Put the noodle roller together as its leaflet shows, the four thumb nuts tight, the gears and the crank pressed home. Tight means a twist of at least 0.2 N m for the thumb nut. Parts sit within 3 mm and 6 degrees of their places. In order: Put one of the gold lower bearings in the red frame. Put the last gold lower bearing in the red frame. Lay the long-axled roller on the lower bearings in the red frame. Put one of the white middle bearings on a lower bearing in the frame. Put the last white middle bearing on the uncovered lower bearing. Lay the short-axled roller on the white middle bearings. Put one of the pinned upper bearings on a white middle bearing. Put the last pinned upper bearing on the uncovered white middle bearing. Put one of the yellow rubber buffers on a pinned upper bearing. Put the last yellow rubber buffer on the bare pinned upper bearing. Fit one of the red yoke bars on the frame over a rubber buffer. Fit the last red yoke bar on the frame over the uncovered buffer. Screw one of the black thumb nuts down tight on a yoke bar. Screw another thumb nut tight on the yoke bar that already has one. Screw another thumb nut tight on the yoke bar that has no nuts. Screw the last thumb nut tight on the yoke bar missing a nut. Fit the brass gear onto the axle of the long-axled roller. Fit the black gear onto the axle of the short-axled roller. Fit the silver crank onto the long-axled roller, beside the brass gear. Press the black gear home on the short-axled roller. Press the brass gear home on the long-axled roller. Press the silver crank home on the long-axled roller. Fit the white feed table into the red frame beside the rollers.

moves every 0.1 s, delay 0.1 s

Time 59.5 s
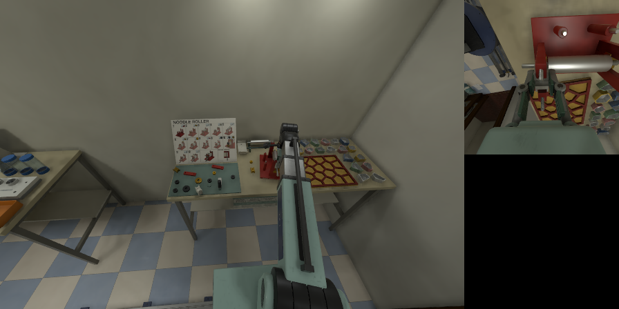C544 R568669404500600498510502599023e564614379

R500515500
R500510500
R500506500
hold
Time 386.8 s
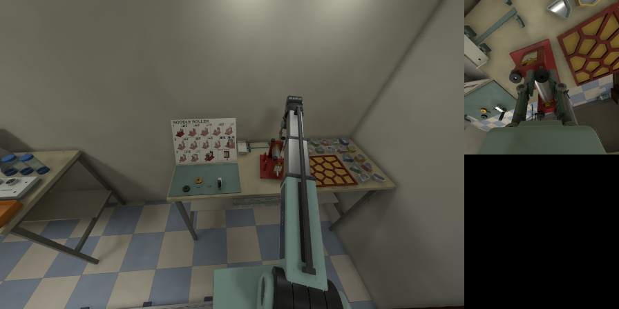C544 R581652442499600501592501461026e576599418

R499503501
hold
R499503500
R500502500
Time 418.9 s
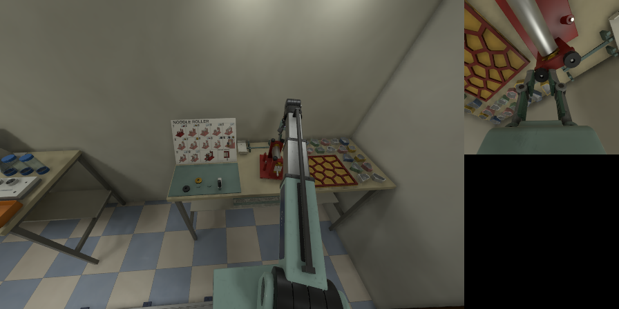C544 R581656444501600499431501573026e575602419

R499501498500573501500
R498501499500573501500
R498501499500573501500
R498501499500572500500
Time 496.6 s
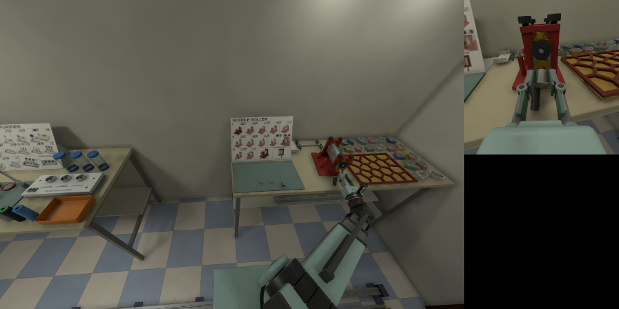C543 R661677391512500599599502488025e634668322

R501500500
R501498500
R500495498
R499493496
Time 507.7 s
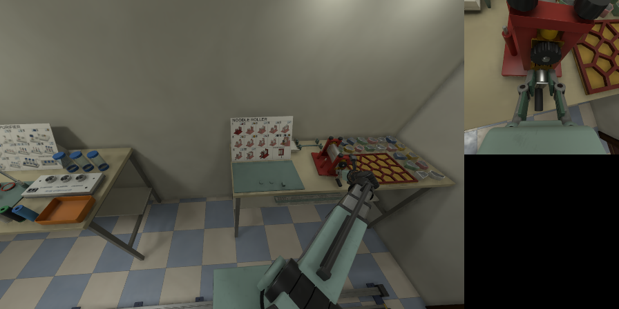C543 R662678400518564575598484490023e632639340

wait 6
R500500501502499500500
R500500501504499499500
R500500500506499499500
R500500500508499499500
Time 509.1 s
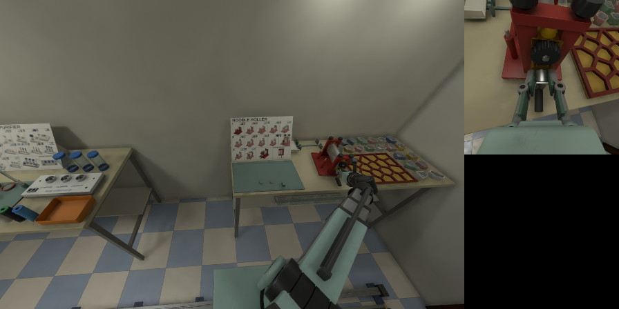C543 R662678400516553584598484491023e633645336

R501501499516498498500
R501501499516498498500
R500501499516498498500
R500501499515497499500
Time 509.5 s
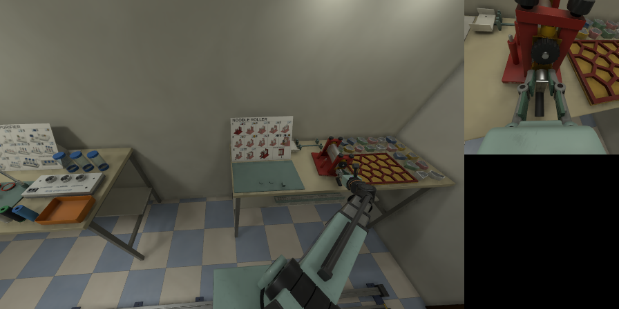C543 R662679400515539591598484491023e634651333

R500501499514497499500
R500500499512498499500
R500500498510498499500
R500500498507499499500
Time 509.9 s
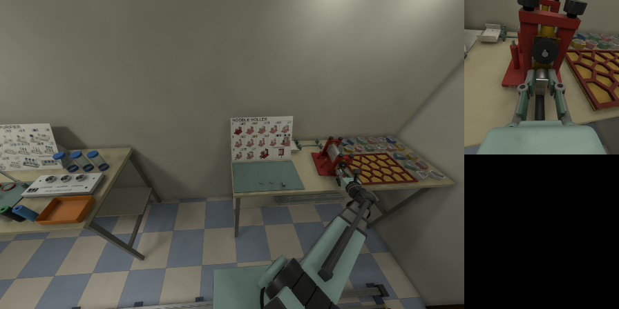C543 R662679400513524596598484491023e635659330

R500499499505499499500
R500499499
hold
hold
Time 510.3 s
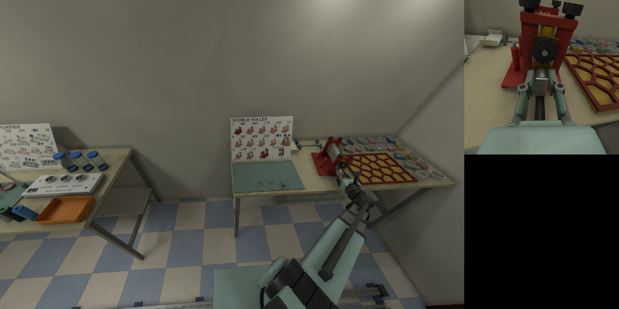C543 R662679400513518598598483491023e635662329

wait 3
R500499499500500501500
hold
R500499500499501502500
R500499500498501503500
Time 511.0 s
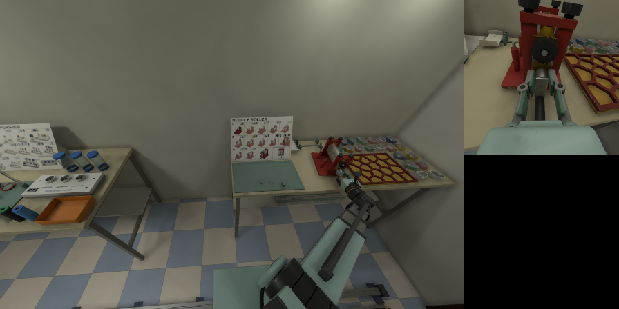C543 R662679400512518598598484490023e635661329

R500499500497501504500
R500499501497502505500
hold
R499499502
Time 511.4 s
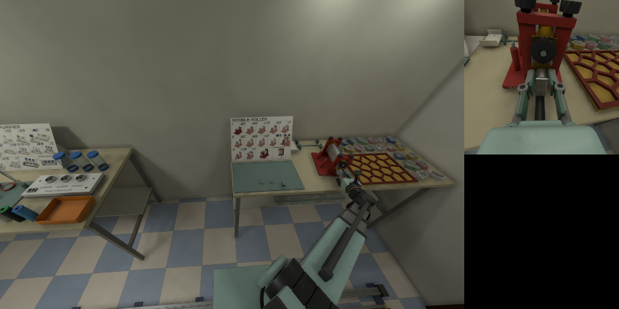C543 R663679400513522597599488489023e635660330

R499499503500500501500
R499499503
R500499503
R500499503
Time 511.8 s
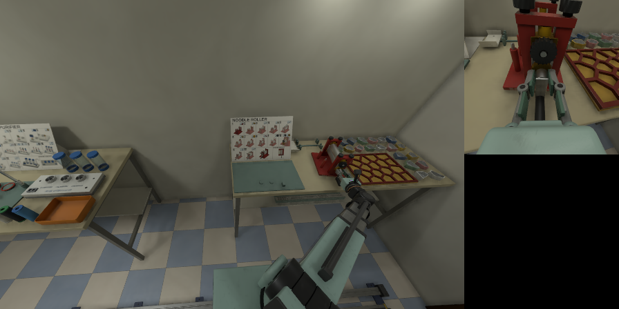C543 R662679400513523597599489489023e635659330

R500499503
R501498504
R501498505
R501498506
hold
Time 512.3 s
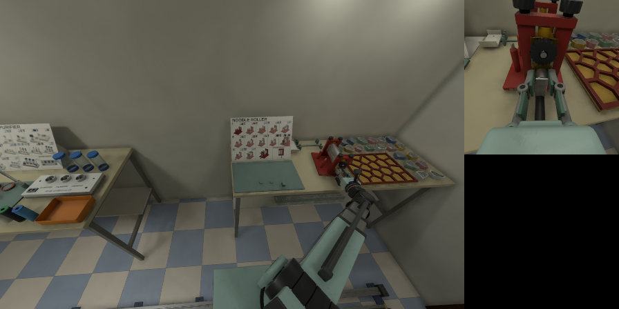C543 R662679401513523596599489489023e635659331

R501499507
hold
R501499508
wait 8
R501499507
R501499506
R500500505
R500500504
R500500503
R500500502
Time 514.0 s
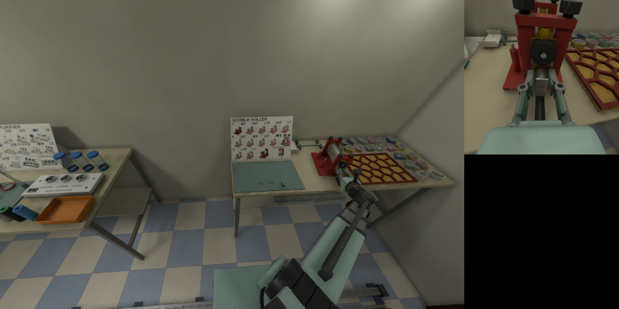C543 R662679401513523596599489489023e635659331

R500500501
R499499500
R499499499
R499499497
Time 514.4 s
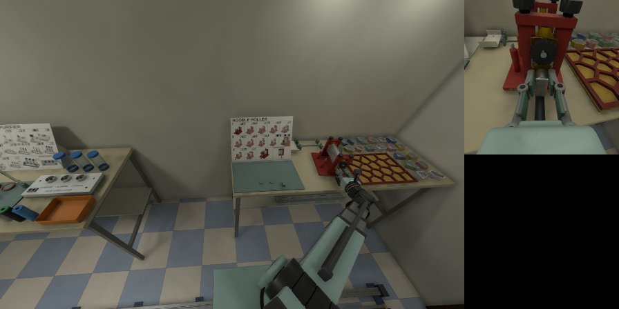C543 R662679401513523596599489489023e635659331

R499498496
R499498495
R499498495
hold
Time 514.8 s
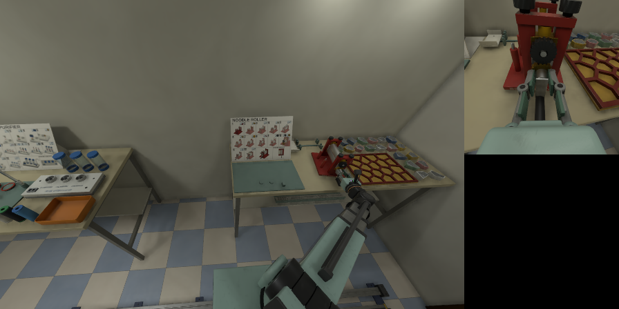C543 R662679400513523596599489489023e635659330

R499499496
hold
hold
hold
hold
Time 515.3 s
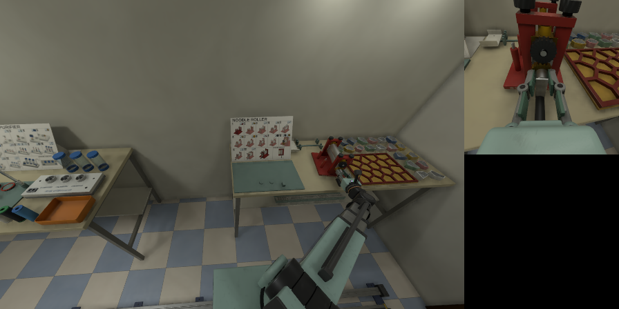C543 R662679399513523597599489489023e634659329

hold
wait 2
R499499500500500500531
hold
hold
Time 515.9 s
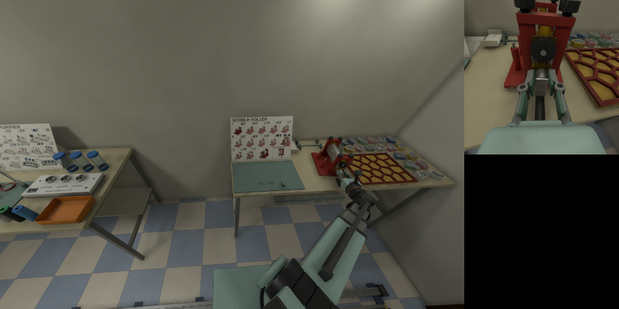C543 R662679399513522597599489489028e634659329

hold
hold
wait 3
R501500500502500501500
R501500501504500501500
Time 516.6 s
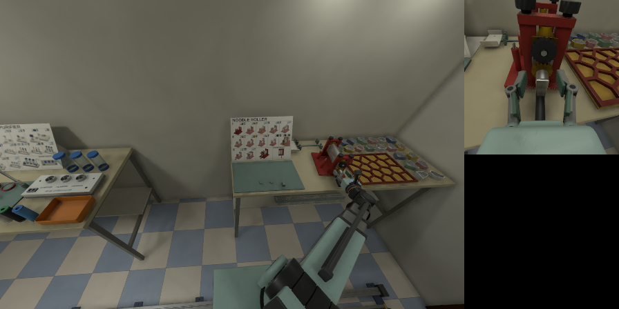C543 R662679399513522597599489489054e634659329

R501500502507500502500
R501500503509500503500
R500500503512500504500
R501500503514500505500
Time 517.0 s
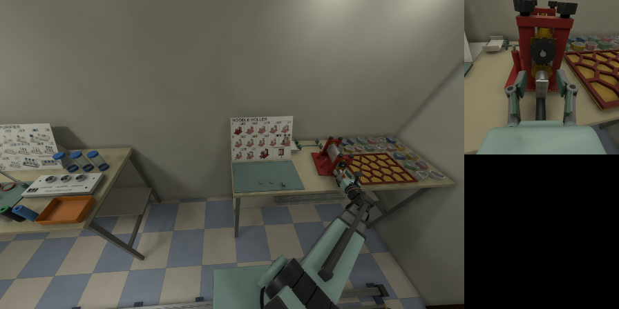C543 R662679400513514598599493488054e635663329

R501500504514500504500
R501501505513500504500
R501501507
R501502508
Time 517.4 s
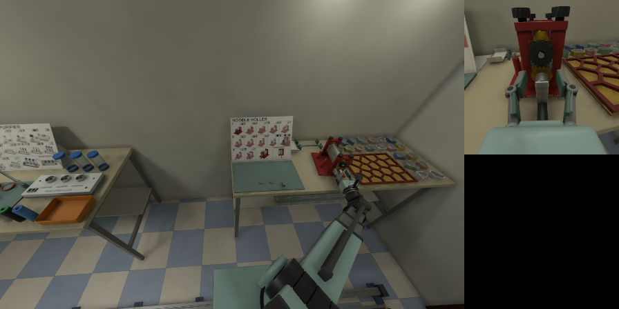C543 R662679401512502599599499488054e636668330

R501502508
R501501507
R501501506
hold
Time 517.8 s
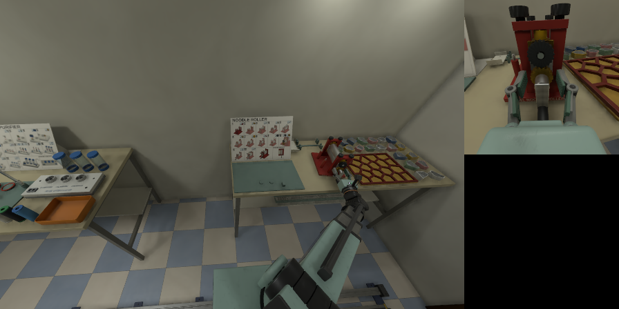C543 R663679403512500599599500488054e636671332

hold
hold
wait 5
R500500500500500500474
hold
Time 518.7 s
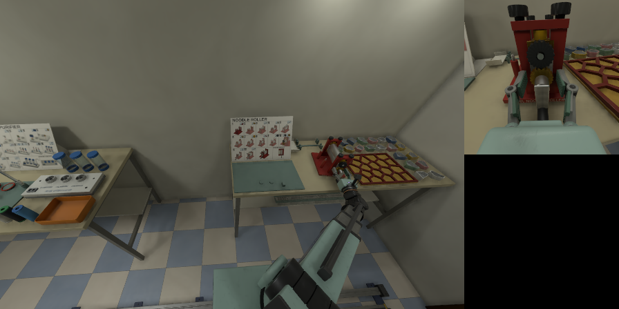C543 R663679404512500599599500488054e636671333

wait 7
R500500499
hold
R500501498
hold
R500500497
R500500496
hold
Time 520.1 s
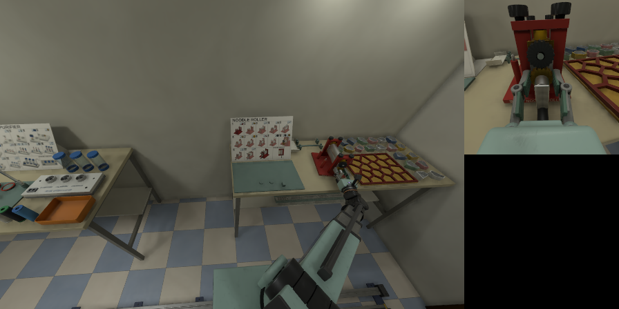C543 R663679404512500599599500488039e637671333

hold
R500500498
hold
hold
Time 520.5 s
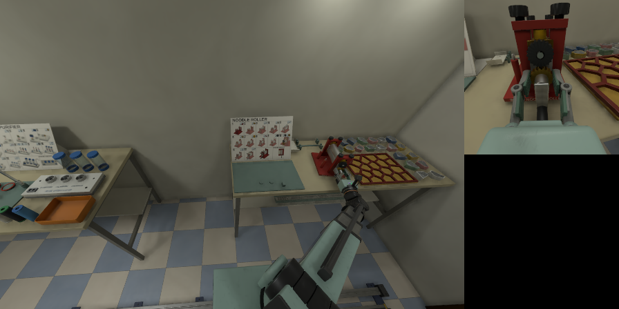C543 R663679403512500599599500488039e636671332

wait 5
R500500500500500500514
hold
hold
hold
hold
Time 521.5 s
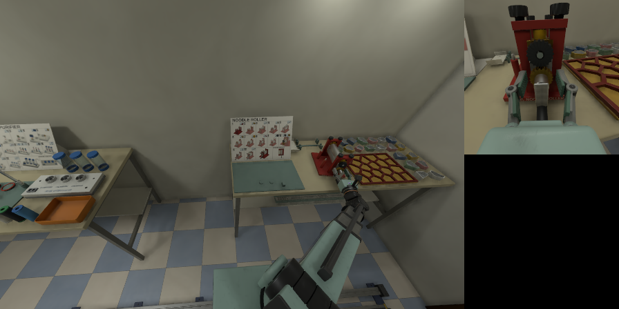C543 R663679403512500599599500488053e636671332

hold
R500497500
R500495500
R500490500
R499487500
R499483500
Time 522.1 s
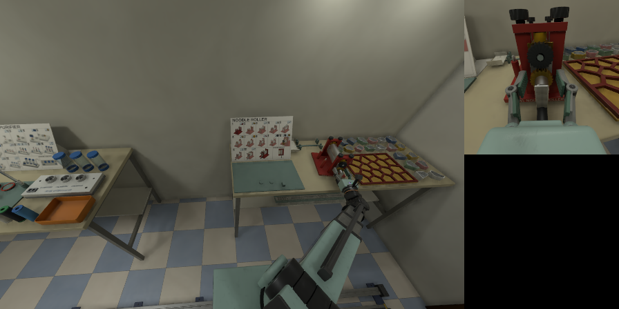C543 R663678403512500599599500488053e636669332

R499480501
R499479501
R500481502
R500487502
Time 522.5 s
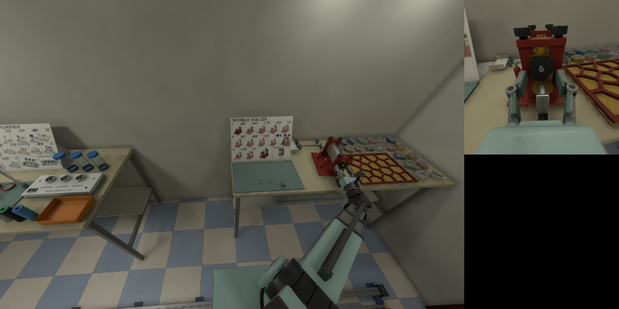C543 R663672403512500599599500488053e636665332

R501493503
hold
R500500502
hold
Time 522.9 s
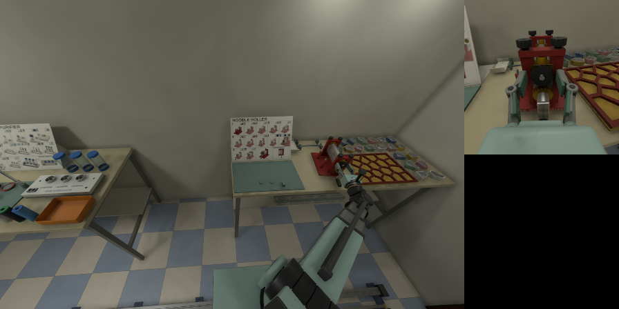C543 R663669404512500599599500488053e636662332

hold
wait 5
R501500501
R502500501
hold
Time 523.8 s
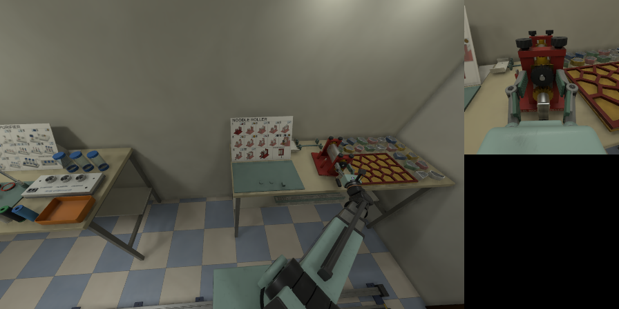C543 R663669404512500599599500488053e636662333

hold
hold
hold
R500500500500500500475
hold
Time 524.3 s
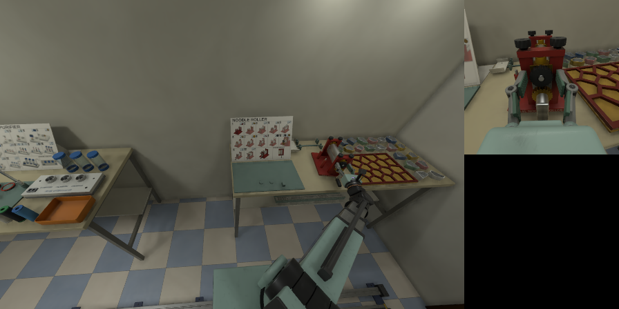C543 R663669404512500599599500488053e636662333

hold
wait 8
R500500499
hold
hold
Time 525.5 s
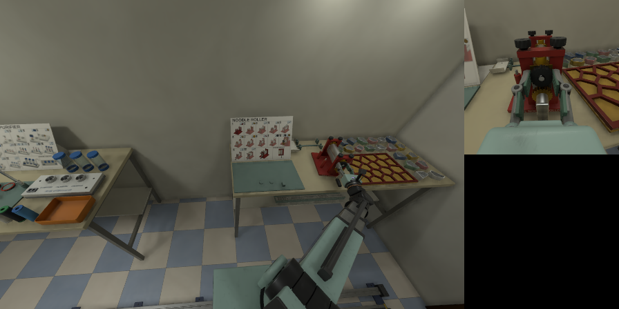C543 R663669404512500599599500488038e636662333

hold
hold
hold
hold
hold
hold
R500500498
hold
hold
hold
hold
hold
hold
hold
R500500498
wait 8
R500500497
hold
hold
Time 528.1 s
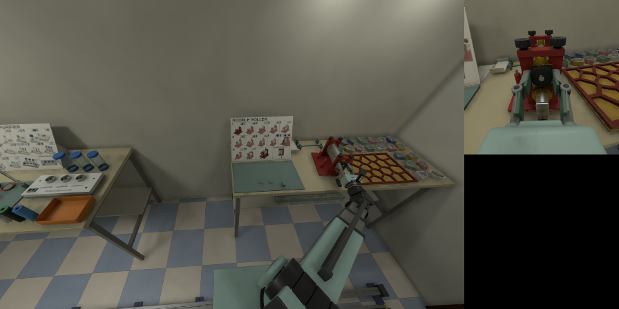C543 R663669404512500599599500488038e636662332

hold
R499500499
hold
hold
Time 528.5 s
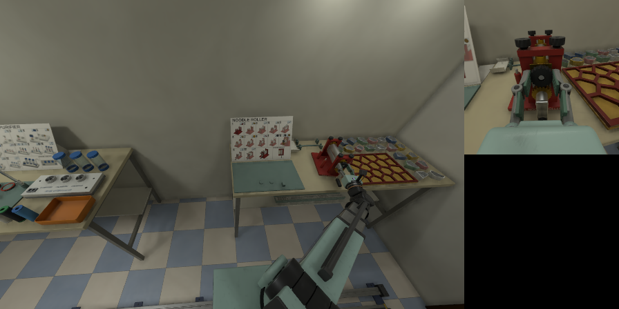C543 R663669403512500599599500488038e636662332

hold
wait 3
R500500499
R500500498
R500500497
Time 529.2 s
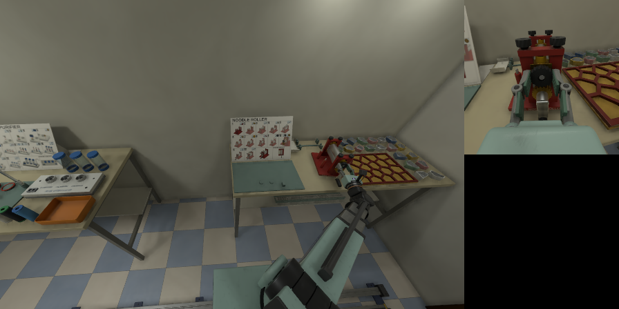C543 R663669403512500599599500488038e636662332

R500500496
R499500496
R499500498
R500500501
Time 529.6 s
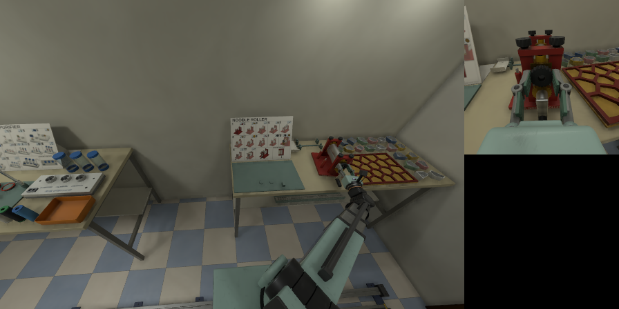C543 R663669402512500599599500488038e636662331

R501500504
R501499507
R501499507
R501499506
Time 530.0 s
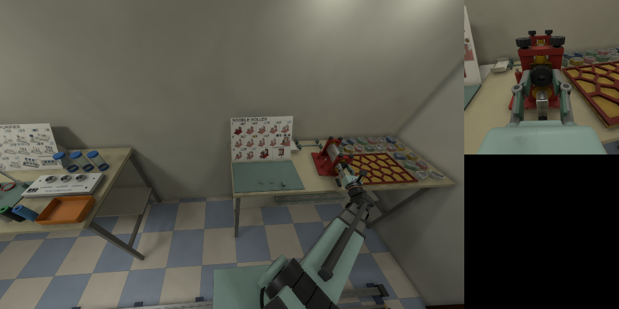C543 R663669403512500599599500488038e636662332

R501500505
R501500505
R500500505
R500500504
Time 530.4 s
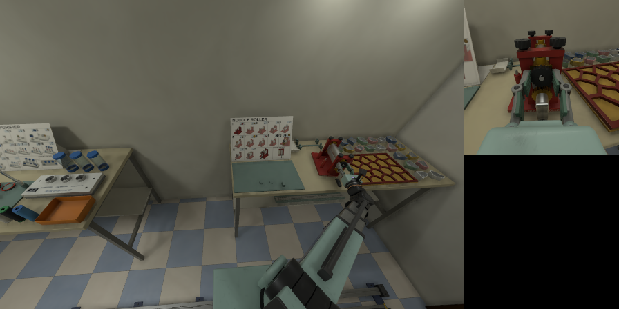C543 R663669405512500599599500488038e636662333

R500500503
R500500503
R501500504
hold
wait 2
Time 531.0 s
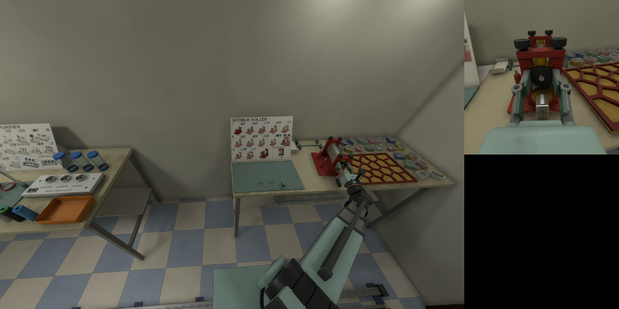C543 R663669405512500599599500488039e636662334

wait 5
R500500502
R500500500
hold
hold
R500500500500500500514
R500500500500500500509
hold
hold
hold
